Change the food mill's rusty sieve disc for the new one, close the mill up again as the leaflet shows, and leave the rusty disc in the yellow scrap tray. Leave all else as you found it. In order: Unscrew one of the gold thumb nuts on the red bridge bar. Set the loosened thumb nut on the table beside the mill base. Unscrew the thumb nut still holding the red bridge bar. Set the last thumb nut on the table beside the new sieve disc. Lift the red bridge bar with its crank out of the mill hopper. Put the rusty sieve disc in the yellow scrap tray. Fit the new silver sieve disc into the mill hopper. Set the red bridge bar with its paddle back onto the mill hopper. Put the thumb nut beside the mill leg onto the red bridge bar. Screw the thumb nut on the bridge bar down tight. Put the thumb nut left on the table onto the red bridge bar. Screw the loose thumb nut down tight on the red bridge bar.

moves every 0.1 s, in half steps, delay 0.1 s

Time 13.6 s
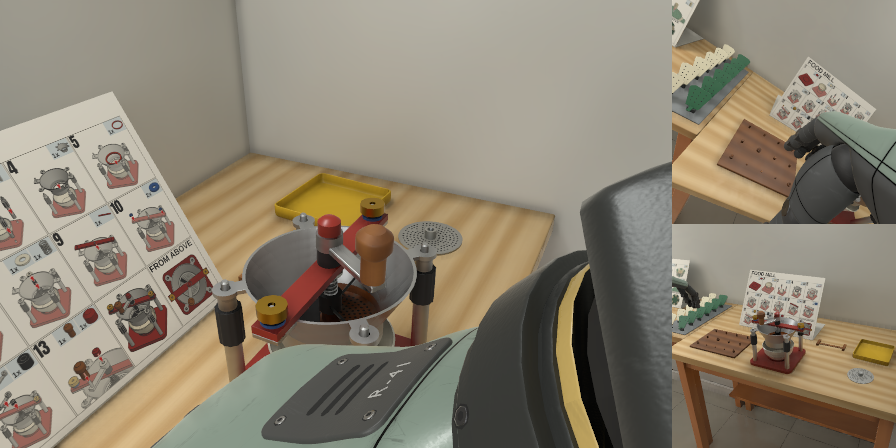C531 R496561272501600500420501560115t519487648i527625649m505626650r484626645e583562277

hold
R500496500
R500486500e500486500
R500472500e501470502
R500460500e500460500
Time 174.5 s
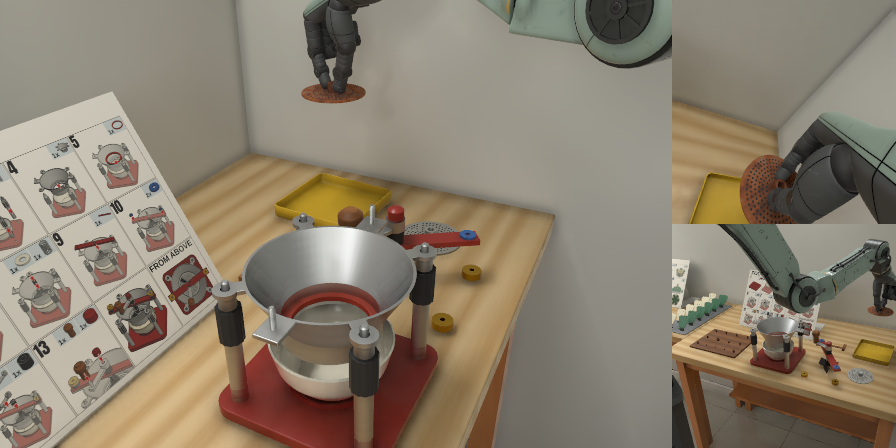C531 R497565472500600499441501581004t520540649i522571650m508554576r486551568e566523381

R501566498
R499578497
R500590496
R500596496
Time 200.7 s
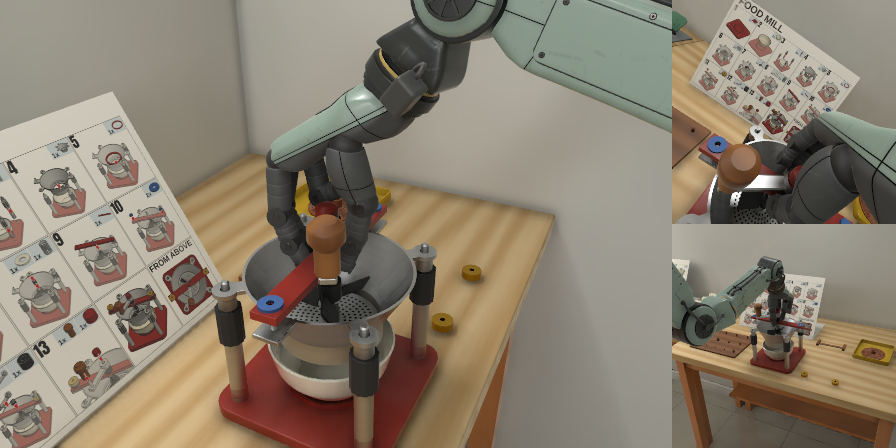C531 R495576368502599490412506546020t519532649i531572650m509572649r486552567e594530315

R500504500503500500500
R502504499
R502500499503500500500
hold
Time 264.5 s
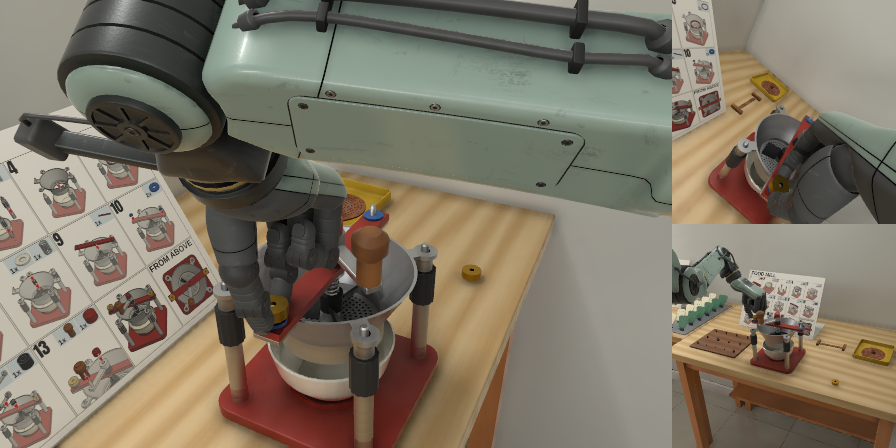C531 R485574346498600500541501591009t519536648i521575650m508554576r486552567e562514302

R497500500499538498500
R500500500499518498500
hold
hold
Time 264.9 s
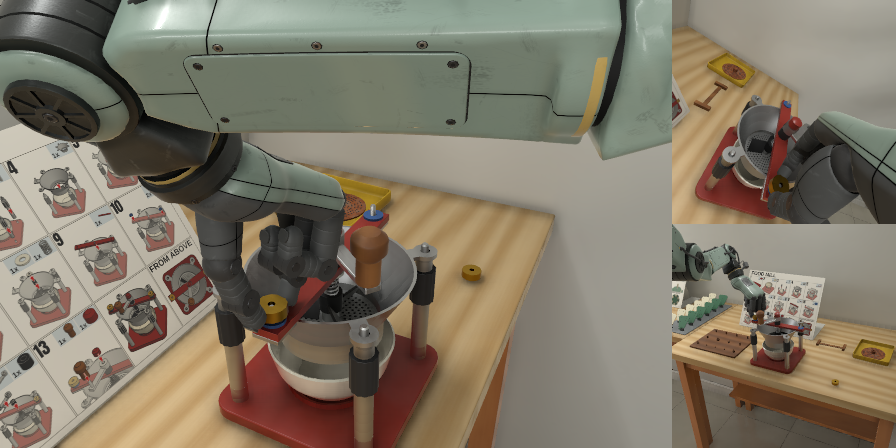C531 R485574346499600500566501575009t519536648i521575650m508554576r486552567e552504305

hold
Rt501507498i501493498
R499500498500498500500t499500500i500499500
R499500498500494500500t500499500i500501500
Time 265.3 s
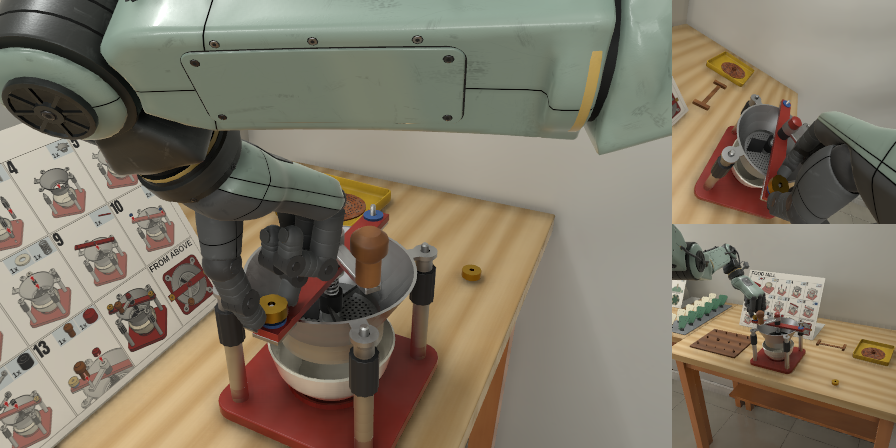C531 R485574346499600500566501575010t519536648i521575650m508554576r486552567e552504305

R500500500500490500500
R500502500500476500500t500499500i500500499
R500502500500460500500t500499500i500501500
R500500500500446500500t500495500i499505500m500500501r500500501
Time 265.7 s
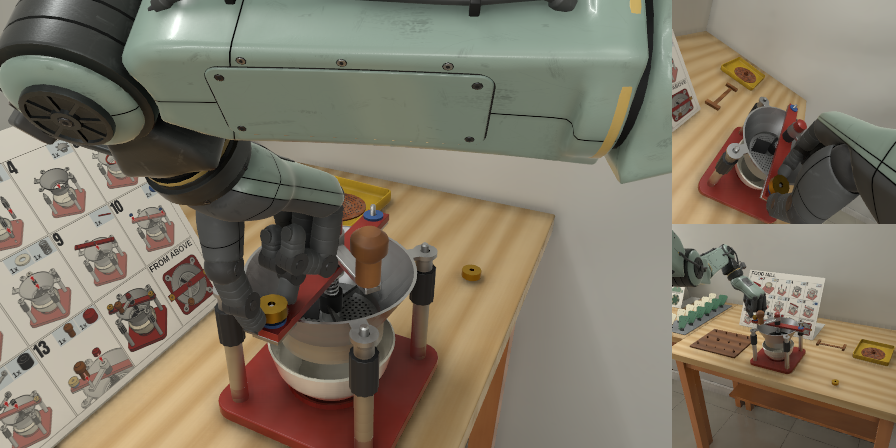C531 R485575346500600499554501584012t519534648i521577650m508554576r486552567e555507304

R503500500500438500500t500496500i499506500m500500502r500498505
R503502500500432500500i499504500m500499509r500499506
R501500502501424502500i500501500m500500507r500499506
R501500502501424502500m500500504r500499506
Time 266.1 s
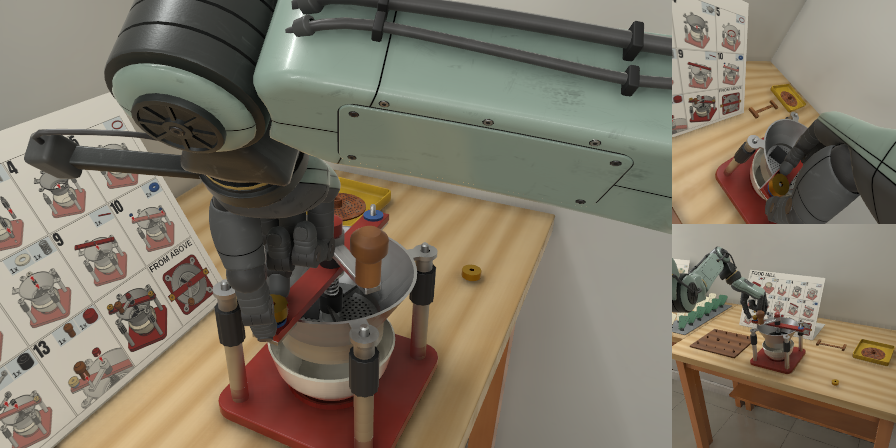C531 R485574346501600499507501600018t519530648i520583650m508553581r486551572e569520301

R500502500501426502500m500498505r500498505
R500500500500428503500m500498505r500498505
R500500500498432501500
R500500500498434501500m500501502
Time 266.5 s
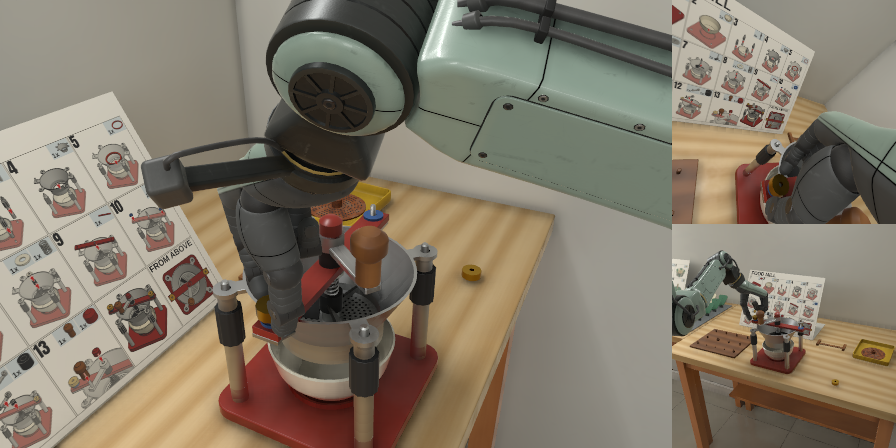C531 R486574346501600500453501588017t519530648i520583650m508551587r487549579e585529301

R500500500498436501500
R500500500500438503500m499501502
R501502502500440503500
R501502502498440501500
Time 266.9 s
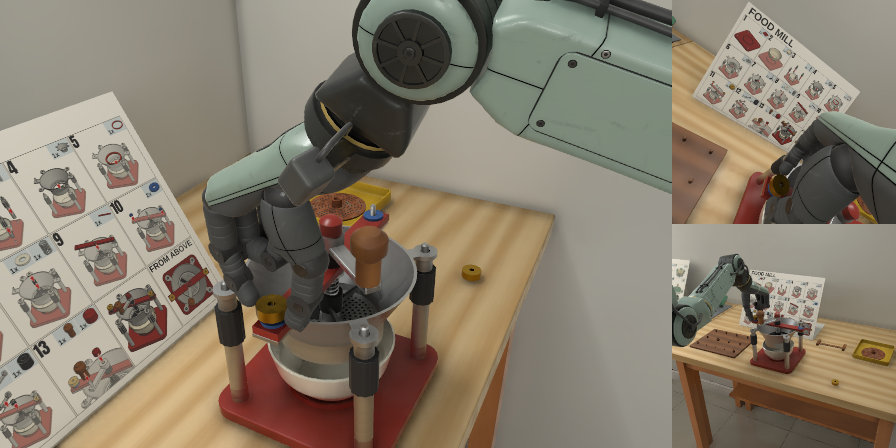C531 R486574346501600501417501555018t519530648i520583650m508552589r487548580e592532304

R498500501497438500500
R498500501497438500500
R498500501497440500500
R500500500497438500500
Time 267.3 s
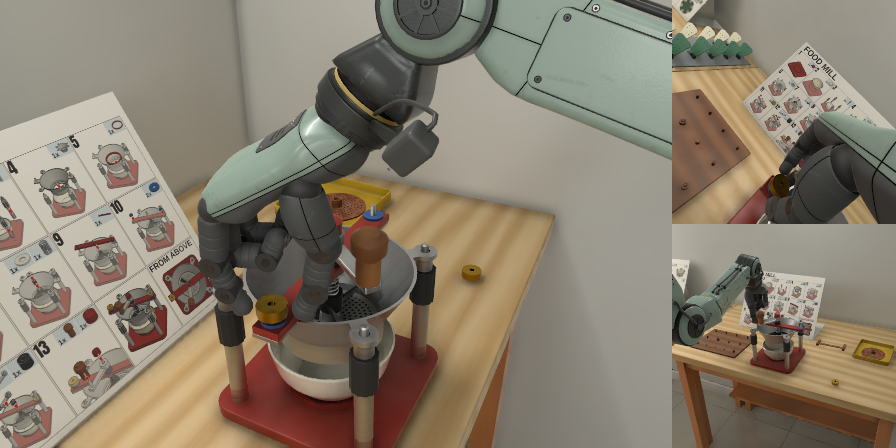C531 R486574346501600501401501511018t519530648i520583650m508552590r487548580e592531309

R500500500497434500500
R498500501497432500500
R498500501497430500500
R498500501497426500500
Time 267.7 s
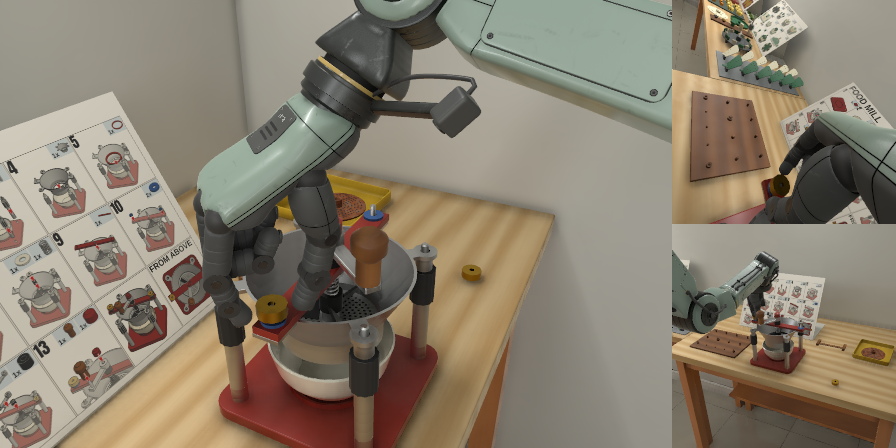C531 R485574347500600501408501461018t519530648i520583650m508552590r487548580e586527317

R500498500499426498500
R500498500499430498500
R500498500499436498500
R502496499497446497500
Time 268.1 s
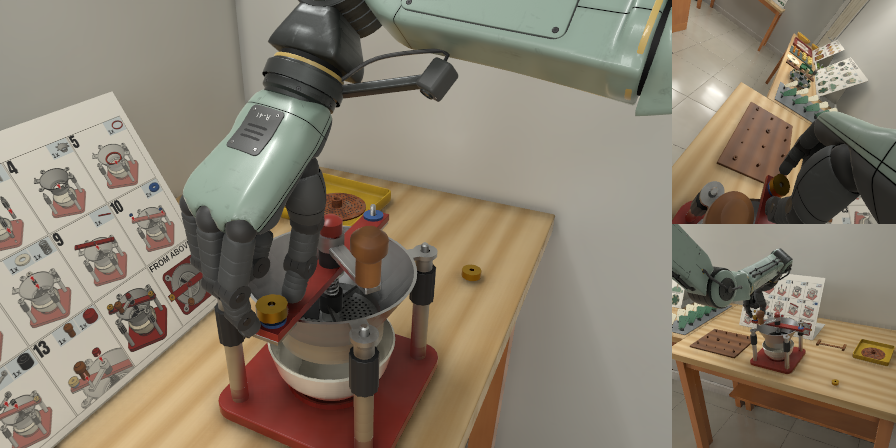C531 R485575347500600502442501419018t519530648i520583650m508552590r487548580e573515327

R502498499499454498500
R500498500499458498500
R500498500499466498500
R498498501500474500500
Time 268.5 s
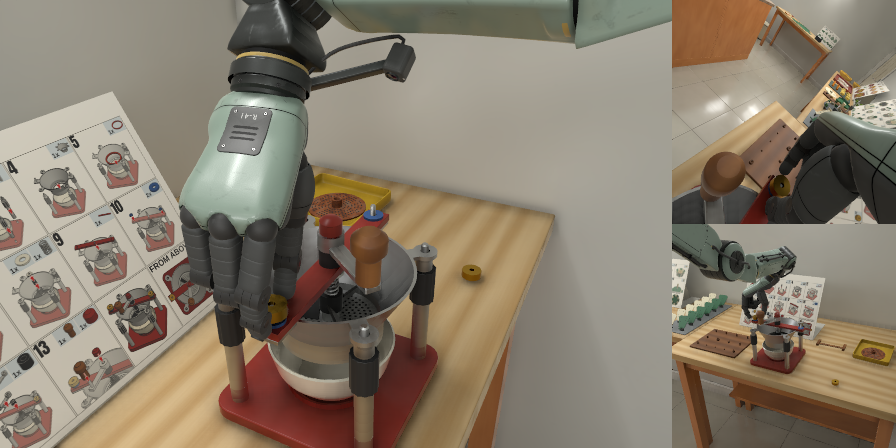C531 R485574347500600501474501404018t519530648i520583650m508552590r487548580e561502333

R500500500500478500500
R500498500500480500500
R500498500502484499500
R500498500
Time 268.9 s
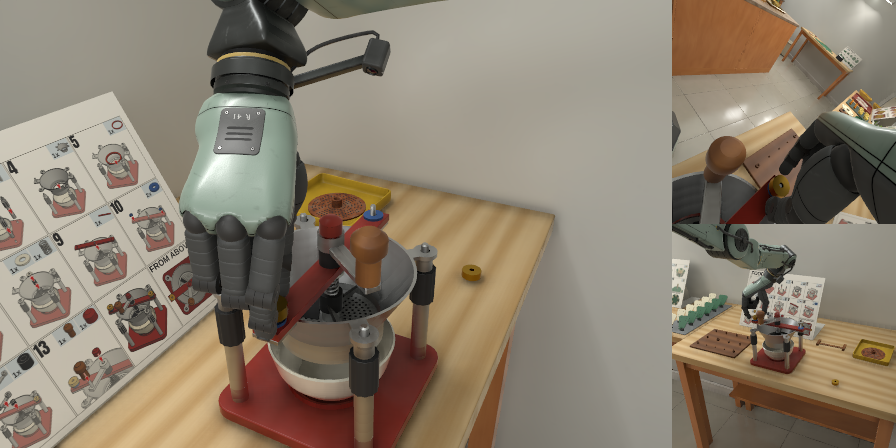C531 R485575347500600500490500400018t519530648i520583650m508552590r487548580e553490336

hold
hold
Ri500499500
Rt500503500i500495500
Rt500504500i500494500
